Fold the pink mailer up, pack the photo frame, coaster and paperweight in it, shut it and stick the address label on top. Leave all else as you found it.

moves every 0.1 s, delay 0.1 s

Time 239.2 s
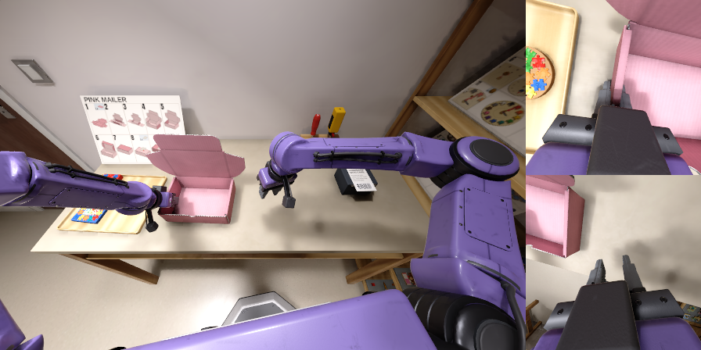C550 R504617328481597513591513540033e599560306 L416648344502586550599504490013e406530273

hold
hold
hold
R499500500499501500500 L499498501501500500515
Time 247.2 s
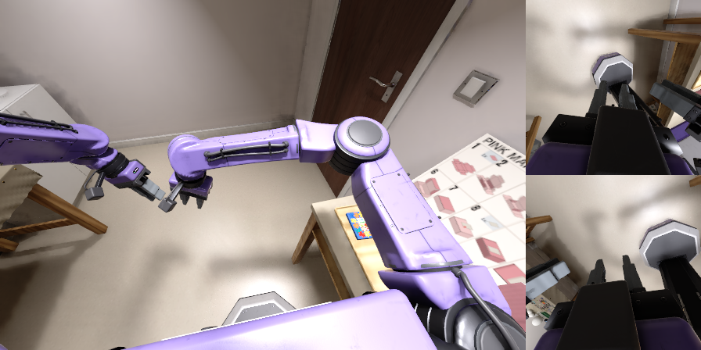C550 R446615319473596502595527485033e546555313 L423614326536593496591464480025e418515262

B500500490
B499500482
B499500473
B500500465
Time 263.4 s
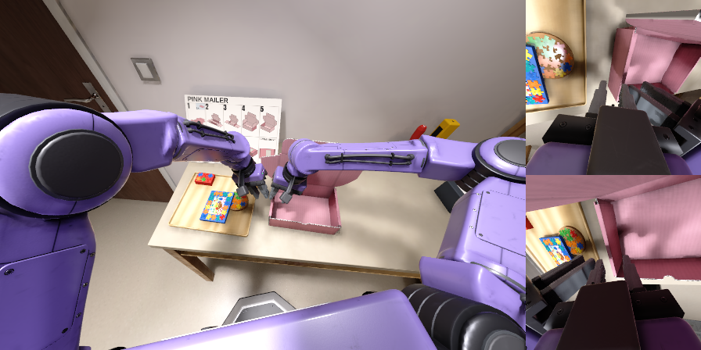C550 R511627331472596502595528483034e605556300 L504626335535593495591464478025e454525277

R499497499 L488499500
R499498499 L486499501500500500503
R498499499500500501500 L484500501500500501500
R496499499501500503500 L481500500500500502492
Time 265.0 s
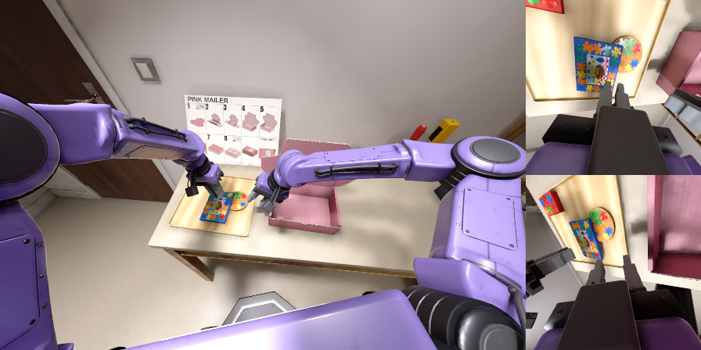C550 R490626327448585506584552485035e599560305 L463629337520598497595480477010e439521276

R469513498502500508500 L457516501501500506500
R469514498502500508500 L460518500501500505495
R470515498502500508500 L465519500501500505500
R472515499501500508500 L470518500501500505500
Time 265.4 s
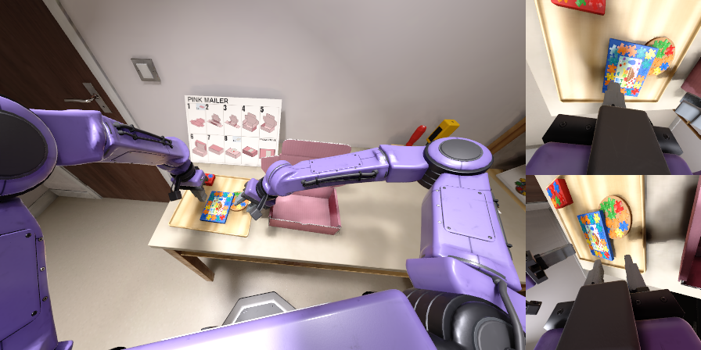C550 R479632326440580508579560486040e592564310 L448636337514599498596486477000e436524278

R477515500501500507500 L481516499501500505500
R482515501501500506500 L491514499
R487515502501501504503 L499513498
R489515502501501503500 L502513498500500501500
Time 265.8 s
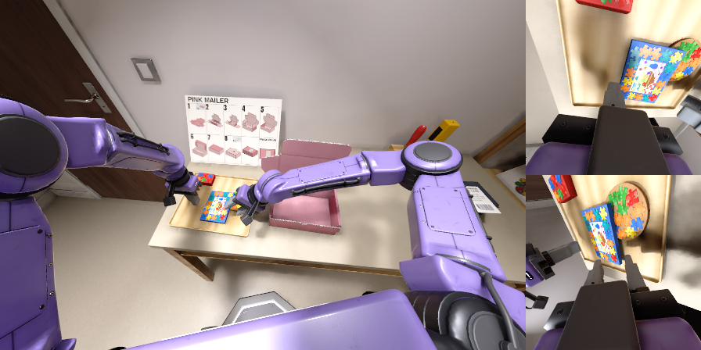C550 R471637326435575509574566487040e587569313 L443642337510600499597490477000e435526280

R490513502 L503513498
R491512502501500502495e493514503 L504513498
R493510502 L504512499
R494509501 L503510499
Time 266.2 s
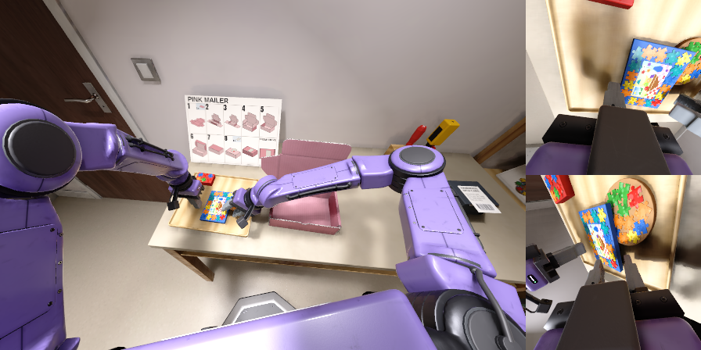C550 R468641327433574509572568487038e584573314 L445646336509600499597491477000e436528282

R495506501500500501500 L502508500
R496505500 L500507499
R498505501 L500507500
R498504501 L500505500
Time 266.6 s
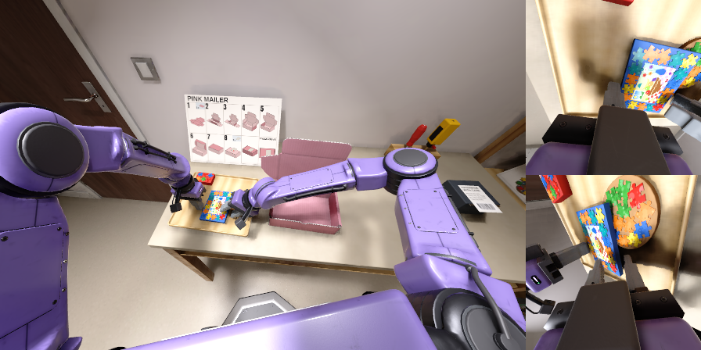C550 R467643327432573509572568487038e583575314 L445649336509600499597491477000e436530283

R498504500 L500504500
R498503500 L500503500
hold
L500501500
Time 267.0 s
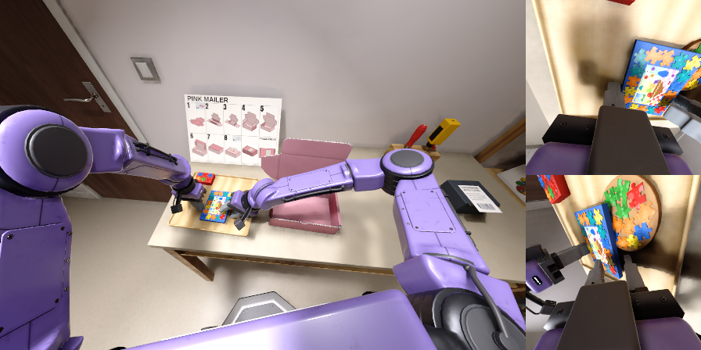C550 R466644327432573509572568487038e582576315 L445650336509600499597491477000e436531284

hold
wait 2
R499501500
L501500499
R498502500
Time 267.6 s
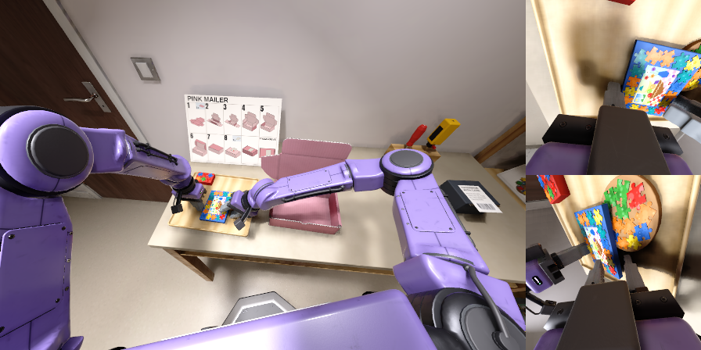C550 R466645327432573509572568487038e582576315 L445650336509600499597491477000e436531284

R498501501
R497501501 L501500500
R496501501
R495501501
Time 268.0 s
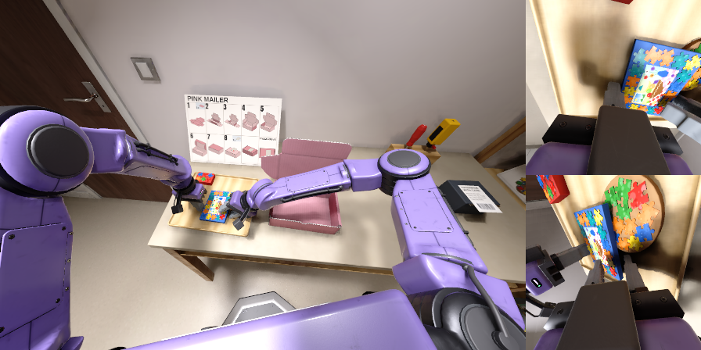C550 R465645327432573509572568487038e581576315 L445650336509600499597491477000e437531284

R494500501
R494499501
R495499501500500500503
R497499501500500500503
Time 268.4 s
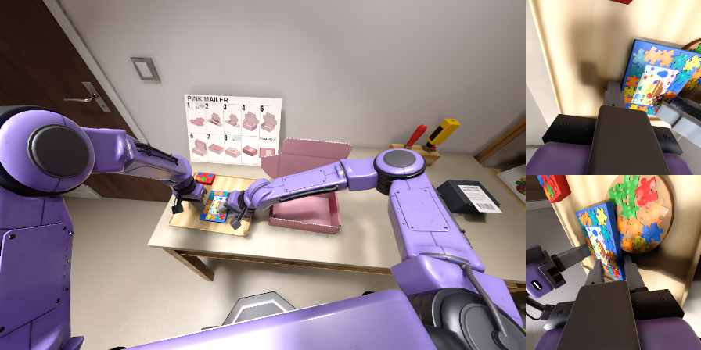C550 R463645328432573509572568487040e579576316 L446650336509600499597491477000e437531284

R498499501500500500496
R498498500500500501500
R498497500
R499497500
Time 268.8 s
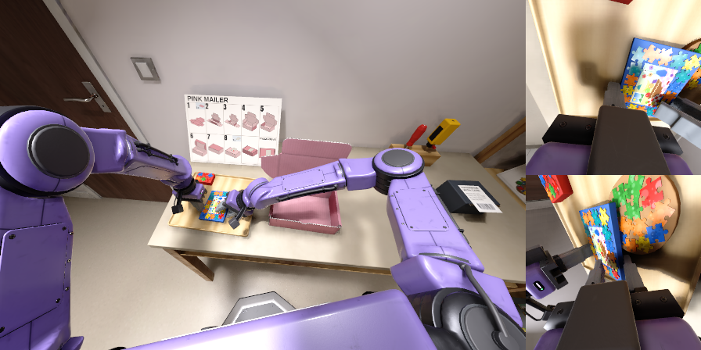C550 R462645328432573509571569487036e578576316 L445650336509600499597491477000e437531284

R499497500501500501496
R499497500501500502500
R498497500
R498497501500500502500
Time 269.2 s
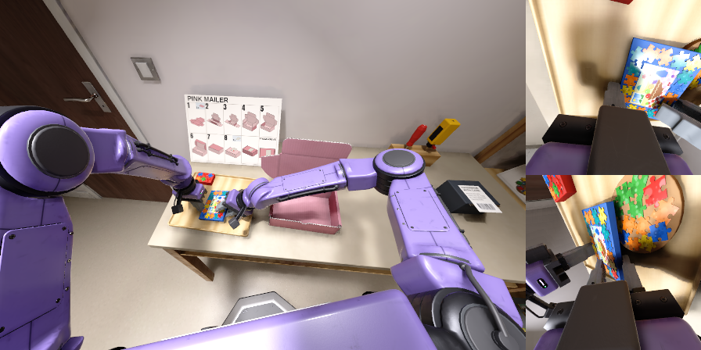C550 R462643328431571510570570487033e579576315 L445650336509600499597491477000e437531284

R499497501500500502500
hold
R500499500500500501503
hold
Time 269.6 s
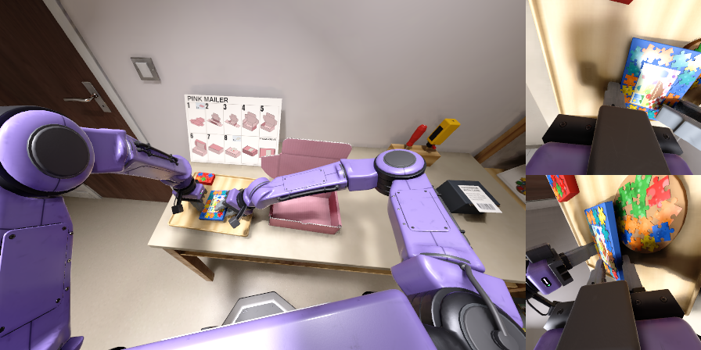C550 R461643328429570510569571487036e579577315 L445650336509600499597491477000e437531284

R500500500500500500495
hold
hold
hold
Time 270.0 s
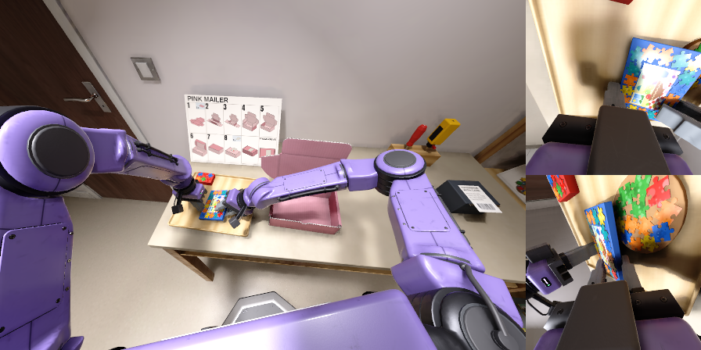C550 R461643328429570510569571487031e579577315 L445650336509600499597491477000e437531284

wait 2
R499498500
R498497500501500501497
R497496500501500502507
R497496500500500502505
R498496500500500502500
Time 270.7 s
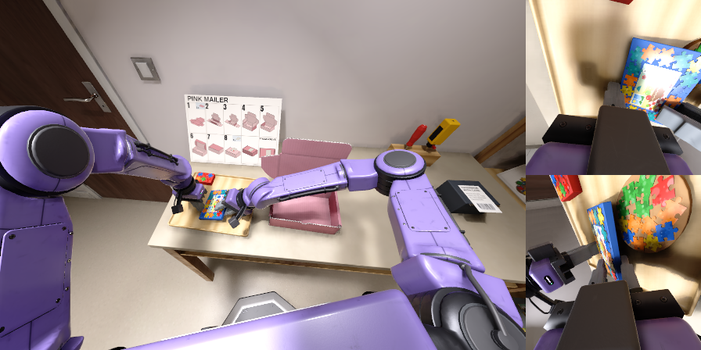C550 R460642328428569510568572488027e579577315 L445650336509600499597491477000e437531284

R498496500500500502507
R498497500
R497497500500500502500
R497496500
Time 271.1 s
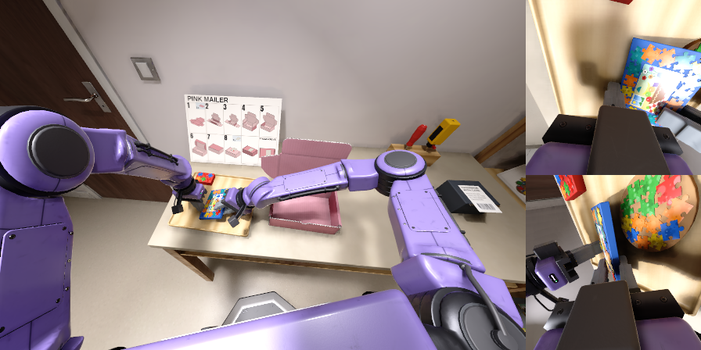C550 R460640329427567510566574488024e579577315 L445650336509600499597491477000e437531284

R498496501501500502496
R497495501
R497496501500500502500
R496495500
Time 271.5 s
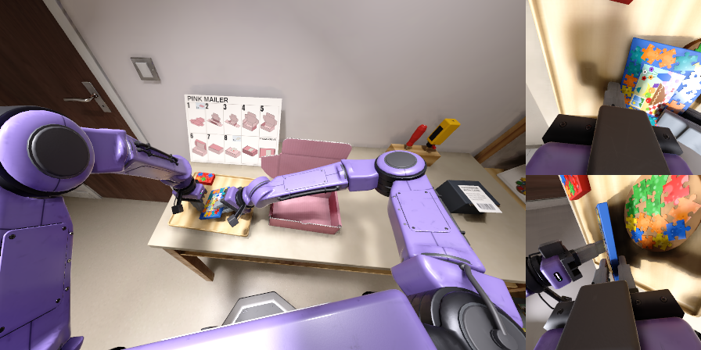C550 R459639329425566511565575488020e579577315 L445650336509600499597491477000e437531284

R496495500500500501496
R495495501
R495497501501500501494
R497498501
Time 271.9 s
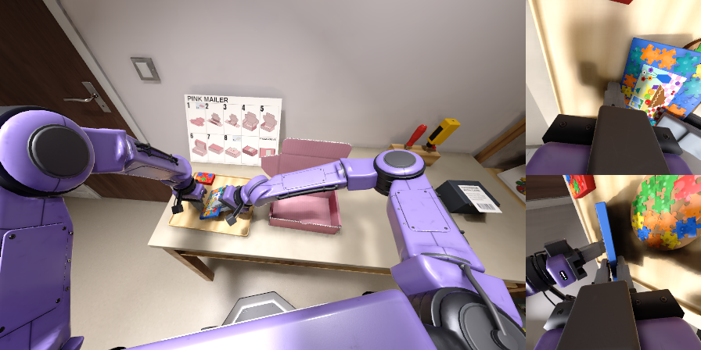C550 R457637329425565511564576489012e579577316 L445650336509600499597491477000e437531284

R498500500500500501494
R500500500500500500494
R500501500500500500494
hold
hold
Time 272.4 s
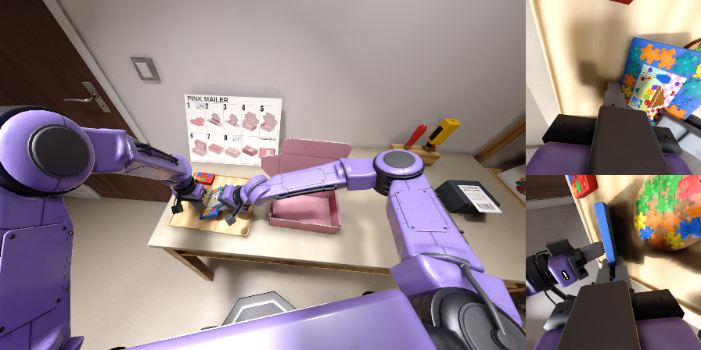C550 R457637329424564511563577489012e579577315 L445650336509600499597491477000e437531284

hold
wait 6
R503495499 L498499501
R506489498500499500500 L497498501
R510483497 L495498501
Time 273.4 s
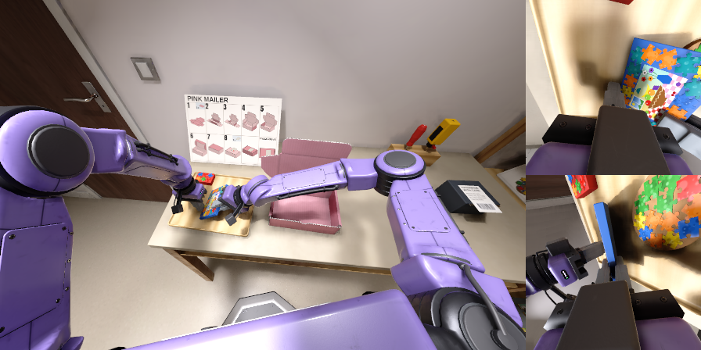C550 R458636329424564511564576489012e580576315 L445650336509600499597491477000e436531284

R512481496500498500500 L495498500500500500514
R515480496 L496497499500500500507
R517479496e520488493 L497496500
R521479497 L499493500500499501506
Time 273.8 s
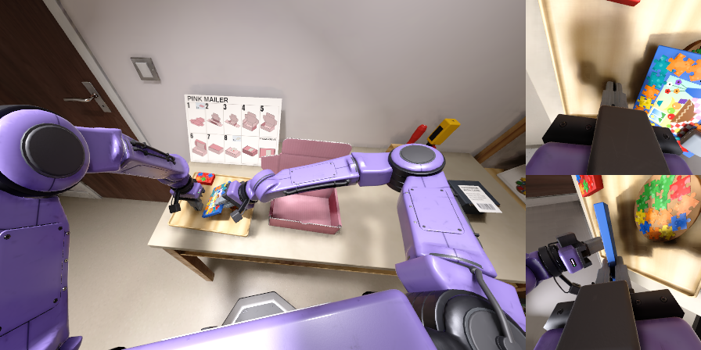C550 R463629328424565510564576490012e586570313 L444649336509600499597491477004e435530283

R523479499 L500491501500499501512e507493497
R526480500 L501488501500499501500
R528482500 L500487501500499501508
R531484500 L500486500
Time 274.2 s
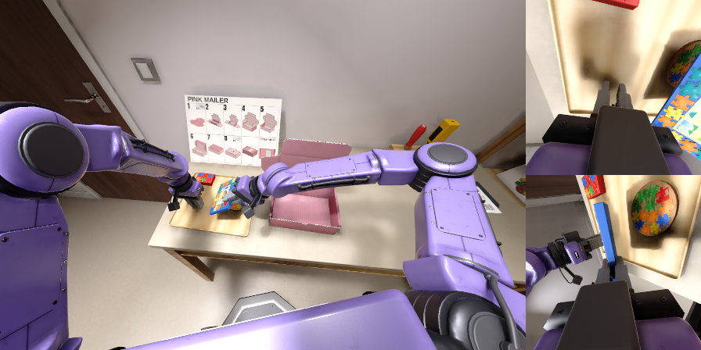C550 R473622327424564510564576490012e595566309 L443646337508600499597492478024e437528282

R534485500 L499486499501500501511
R536486499 L499484500501502501500
R537488498e535503473 L499484500500503501513
R537490498 L499483501500504501500
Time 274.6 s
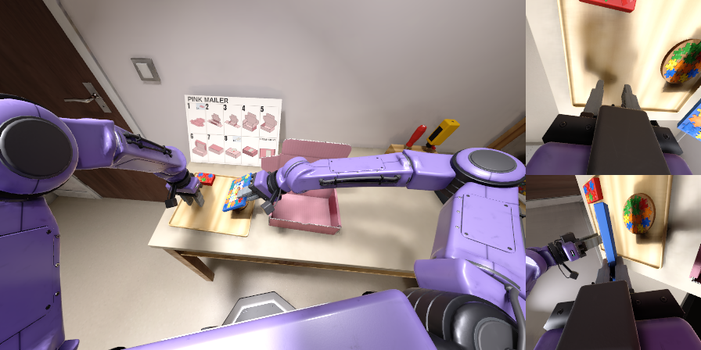C550 R486616327424564510564577490012e607565300 L443640336507600500597494476048e438525279

R537494498 L498483502500504501511
R536496499 L498482502500504501500
R536499499 L498483501500504501512
R536500499 L498484501500504502500
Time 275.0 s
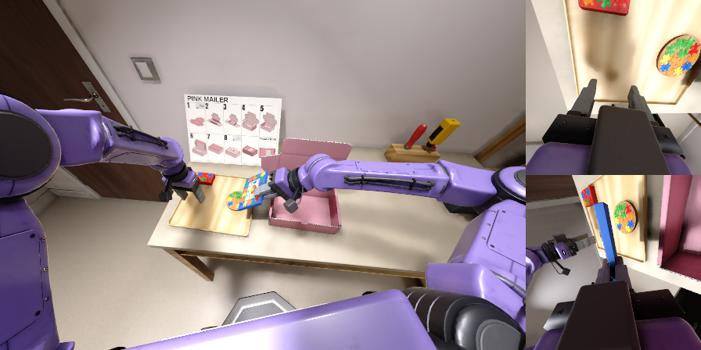C550 R499614326424564510564577490012e618567289 L442633337505600499596495471071e438521276

R536500499500500499500 L498486501500504502506
R537500499 L498488501501503502500
R537500499 L498489500501503501505
R535500499499500499500 L499490499501502502500
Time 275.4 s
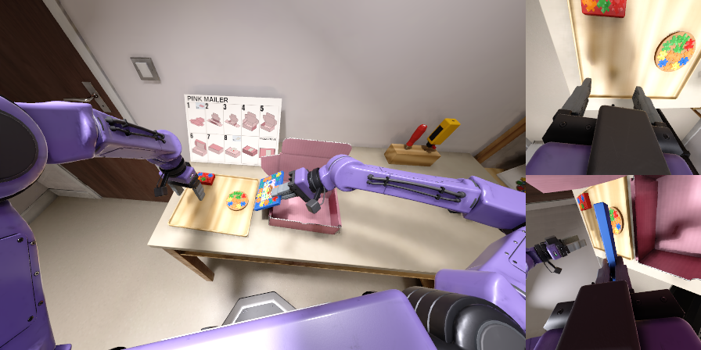C550 R513614326424565510564576490012e626570276 L442629337503600500594497467082e439519274

R532501499 L499491500500502502505
R532503499499500498500 L499493500500502502500
R531506499 L498494501500503501504
R526509500500500498500 L498494501500502501500
